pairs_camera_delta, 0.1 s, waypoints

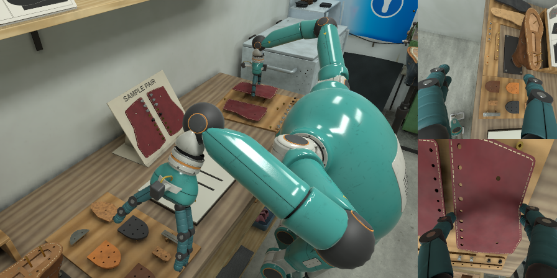R 239 -263 1606, 0 81 58, 26 -56 79, 113, tips 0 -66 147, 12 62 148, -12 66 148. L -108 182 572, -42 89 16, -84 -45 31, 126, tips 0 75 145, 12 -74 147, -12 -74 147. Base. Camera 1611, 0 -81 -58

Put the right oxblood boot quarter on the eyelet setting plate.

R: position x=+0 y=-4 z=-3 rotation rx=+0.1 ry=+0.4 rz=+0.4 grip=-14 thumb thumb_x=+0 thumb_y=+32 thumb_z=+2 index index_x=+0 index_y=-21 index_z=+2 middle middle_x=+0 middle_y=-27 middle_z=+3 | L: rotation rx=+0.0 ry=+0.0 rz=+0.1 | base forward=+0 left=+0 turn_left=+0.0
